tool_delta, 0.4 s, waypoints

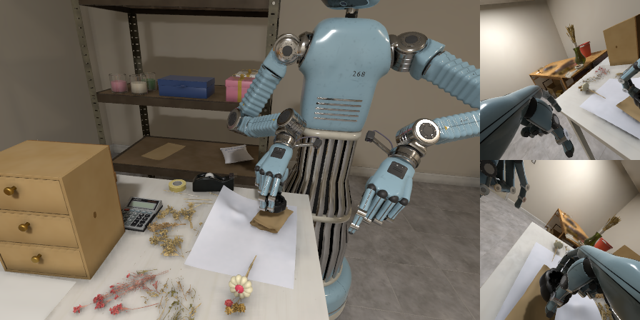R 107 413 625, -1 100 0, -45 0 -89, 66, tips 17 39 127, 26 122 128, 7 122 128, -10 65 57, -22 62 51. L 285 366 495, -24 97 11, 56 4 83, 48, tips 16 -39 127, 16 -138 128, 7 -69 81, -9 -62 72, -21 -61 62. Camera 493, 1 42 91, 100 -3 0

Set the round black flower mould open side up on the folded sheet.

R500499503500501500485t500506501i500494500m500495499r500500500l501500500 L500500500t500500500i500500500m500500500r500500500l501500500
